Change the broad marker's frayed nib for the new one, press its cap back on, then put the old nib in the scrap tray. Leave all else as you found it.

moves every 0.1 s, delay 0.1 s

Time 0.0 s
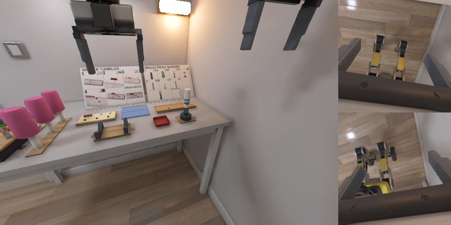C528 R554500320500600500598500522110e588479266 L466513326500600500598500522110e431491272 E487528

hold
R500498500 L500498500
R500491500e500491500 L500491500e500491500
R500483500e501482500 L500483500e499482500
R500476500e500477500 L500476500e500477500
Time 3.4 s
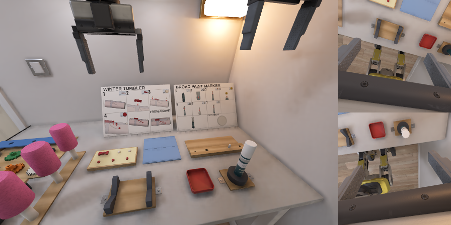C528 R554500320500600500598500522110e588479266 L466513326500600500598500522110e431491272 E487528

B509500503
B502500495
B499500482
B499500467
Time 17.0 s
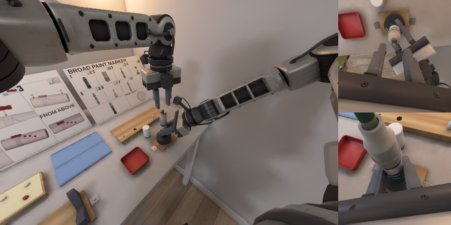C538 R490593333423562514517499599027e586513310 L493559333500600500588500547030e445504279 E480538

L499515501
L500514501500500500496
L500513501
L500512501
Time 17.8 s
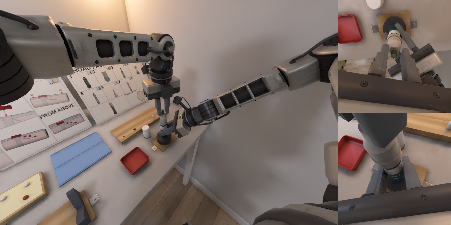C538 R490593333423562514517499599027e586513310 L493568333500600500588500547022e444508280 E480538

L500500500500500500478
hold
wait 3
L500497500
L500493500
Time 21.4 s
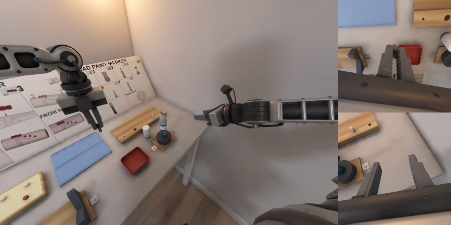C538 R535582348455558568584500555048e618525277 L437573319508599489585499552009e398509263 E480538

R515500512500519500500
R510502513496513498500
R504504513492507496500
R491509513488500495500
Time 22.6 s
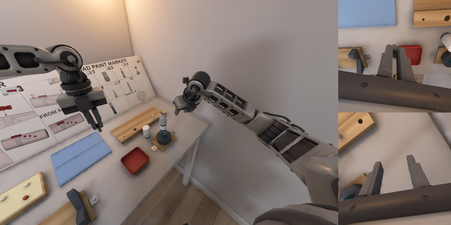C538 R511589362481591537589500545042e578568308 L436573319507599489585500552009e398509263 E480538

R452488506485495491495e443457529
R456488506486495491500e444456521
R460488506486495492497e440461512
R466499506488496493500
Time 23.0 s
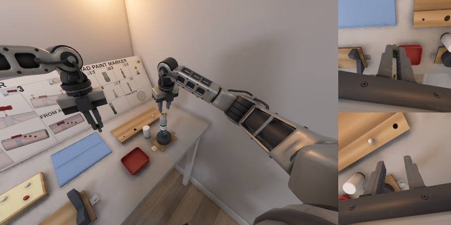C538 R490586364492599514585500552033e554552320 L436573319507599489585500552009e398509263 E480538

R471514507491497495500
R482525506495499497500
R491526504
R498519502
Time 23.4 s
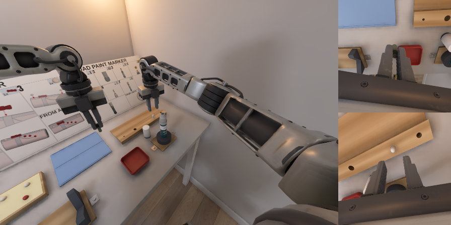C538 R478589367500600500583500556030e532544320 L436573319507599489585500552009e399509263 E480538

R500509501501500500500
hold
R500500501
hold
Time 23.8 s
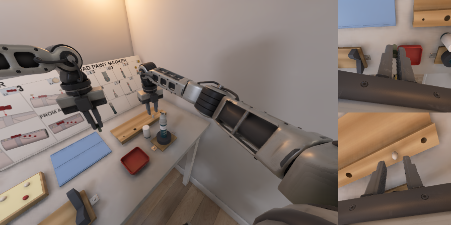C538 R477594367500600500583500556030e531546319 L436573319507599489585500552009e398509263 E480538

R500500500500500500503
R500504500
R501510500500500500491
R501515500
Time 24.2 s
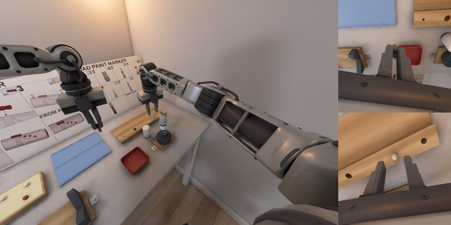C538 R477595367500600500583500556032e531547319 L436573319507599489585500552009e398509263 E480538

R500516500
R499512499
hold
R500500500
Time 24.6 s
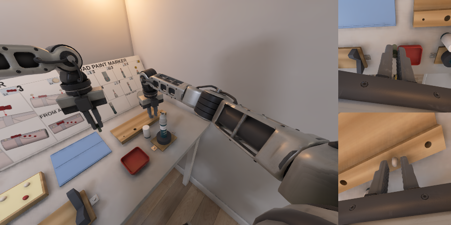C538 R477600367500600500583500556022e531549318 L436573319507599489585500552009e398509263 E480538

hold
R500500500500500500478
R500500500
hold
hold
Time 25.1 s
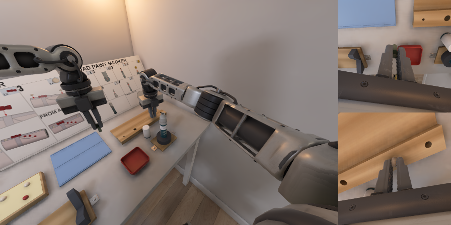C538 R477600367500600500583500556009e531549318 L436573319507599489585500552009e398509263 E480538

hold
R500495500
R500487500
R500480500
R500476500
R500469499
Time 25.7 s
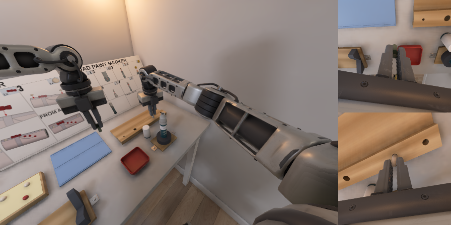C538 R477595367500600500583500556009e531547319 L436573319507599489585500552009e398509263 E480538

R500460498500499500500
R502452497
R504449495e503471503
R506449489499499500500e511467503 Le500499500
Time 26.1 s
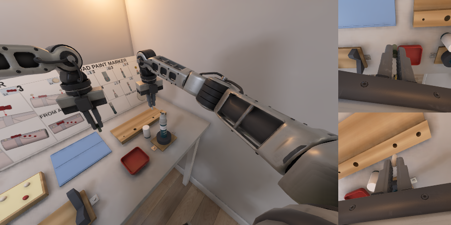C538 R478579366500600501582500557009e531539320 L436573319507599489585500552009e398509263 E480538

R509453482499498500500e519466503
R512461474e528471503
R514472465500499500500e535475502
R517484457500499500500e541478500
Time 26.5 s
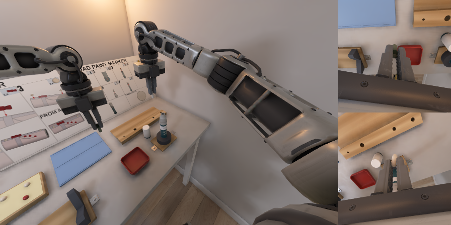C538 R481560359500600500581500558009e539526321 L436573319507599489585500552009e398509263 E480538

R520495452499499500500e542483498
R521501454498499500500e537489497
R519504460e531491495
R514508471499499500500e522494496
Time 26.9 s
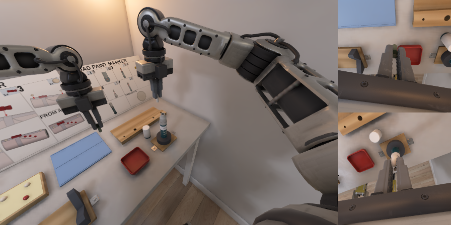C538 R489556341500600501580500560009e556519321 L436573319507599489585500552009e398509263 E480538

R507513484
R502512494
R500507499
R500501500
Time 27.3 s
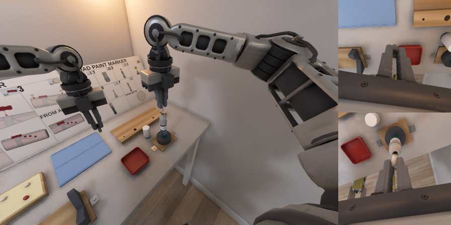C538 R493560332500600500580500560009e563518320 L436573319507599489585500552009e398509263 E480538

hold
hold
R501502500
R502504500
R502505500
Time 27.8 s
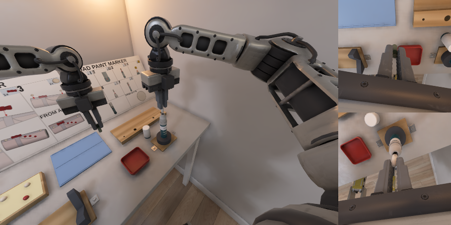C538 R493560332500600500580500560009e563519320 L436573319507599489585500552009e398509263 E480538

R502506500
R501506500
R501505500
R501506500
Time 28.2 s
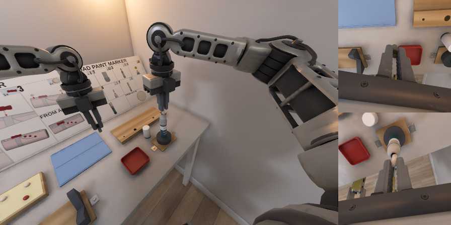C538 R494563332500600500580500560009e564520320 L436573319507599489585500552009e398509263 E480538

R501508500
R500510500
R500500501
hold
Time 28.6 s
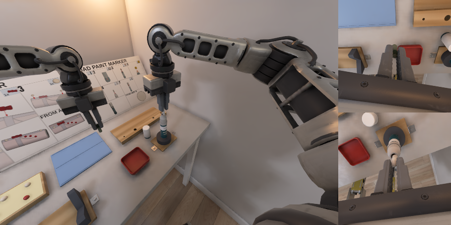C538 R494563333499600501580500560009e564520320 L436573319507599489585500552009e398509263 E480538

hold
hold
hold
hold
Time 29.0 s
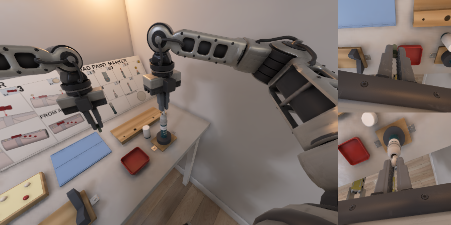C538 R494563332500600500580500560009e564520320 L436573319507599489585500552009e398509263 E480538

R500496500
R501493500
R500494501
R500498501
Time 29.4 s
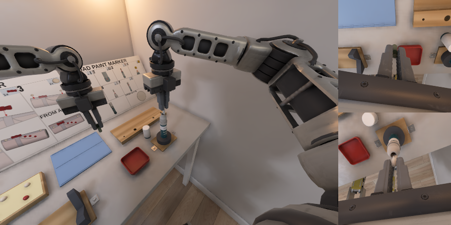C538 R494561332500600500580500560009e564519320 L436573319507599489585500552009e398509263 E480538

hold
hold
R499500500
R498502501
R497503501
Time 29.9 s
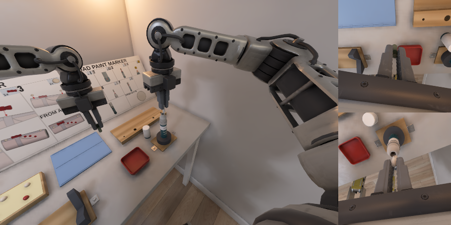C538 R494561333500600500580500560009e564519320 L436573319507599489585500552009e398509263 E480538

R497504501
R498505500
R500506500
R501506500
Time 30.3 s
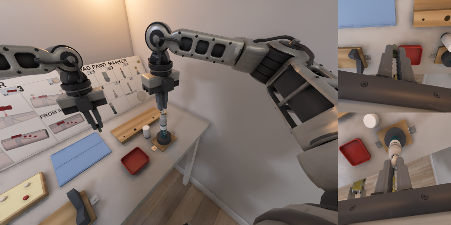C538 R493563333500600500580500560009e563520320 L436573319507599489585500552009e398509263 E480538

R501505499
R500505499
R499505499
R499505499
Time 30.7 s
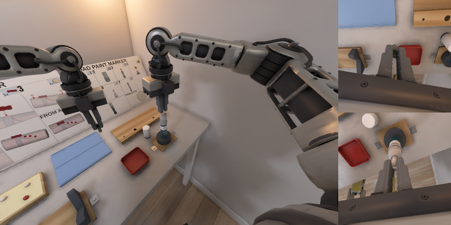C538 R493565333500600500580500560009e563521320 L436573319507599489585500552009e398509263 E480538

R499505499
R500506500
R500508500
R500508500
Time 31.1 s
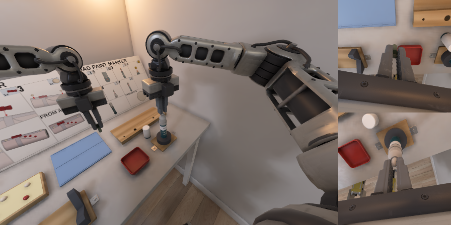C538 R492566333499600500580500560009e563522320 L436573319507599489585500552009e398509263 E480538

hold
hold
hold
R500503500
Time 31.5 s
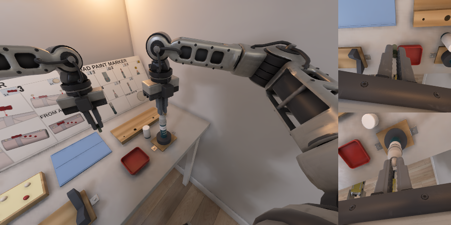C538 R492567333499600501580500560009e563522320 L436573319507599489585500552009e398509263 E480538

R500502500499500499517
hold
hold
hold
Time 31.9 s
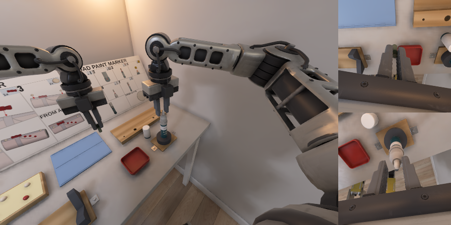C538 R492568333500600500580500560026e563522320 L436573319507599489585500552009e398509263 E480538

R500497500
R501487500
R499477500500500500513
R485478503
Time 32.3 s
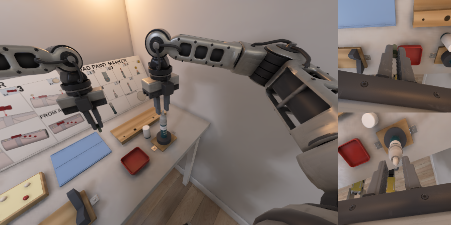C538 R493564333500600500580500560026e563521320 L436573319507599489585500552009e398509263 E480538

R470485507500500500530
R457498510
R454511511
R466531507501499500500
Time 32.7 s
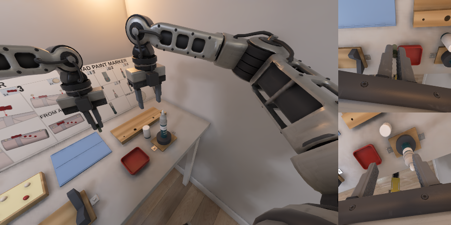C538 R479560336500600499580500560060e551518321 L436573319507599489585500552009e398509263 E480538

R482545504
R495551503e499522503
R501549502e504520503
R502540501
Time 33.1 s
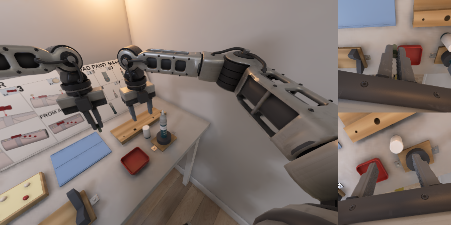C538 R472578338501600500579500561060e542525322 L436573319507599489585500552009e398509263 E480538

R501528500
R501515500
hold
hold
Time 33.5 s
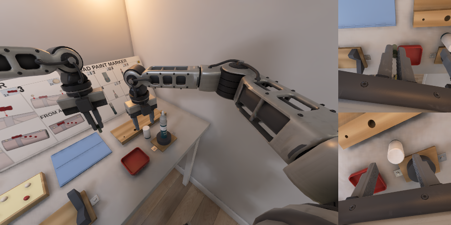C538 R473589338500600500579500561060e543531322 L436574319507599489585500552009e398509263 E480538

hold
R500508502
R500517504500500500493
R500524503
R500525502500500500486
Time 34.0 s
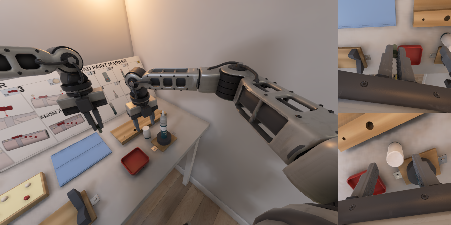C538 R473592339500600500579500561060e543533322 L436574319507599489585500552009e398509263 E480538

R500523500
R500518500
R500511500
hold
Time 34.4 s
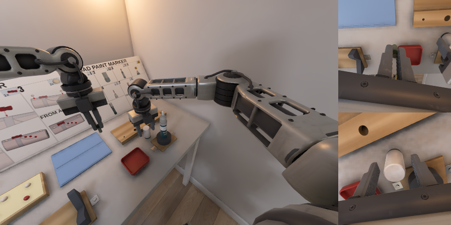C538 R473602339500600500579500561046e542538322 L436574319507599489585500552009e398509263 E480538

hold
hold
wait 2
R501500500500500500460
R501500500500500500460
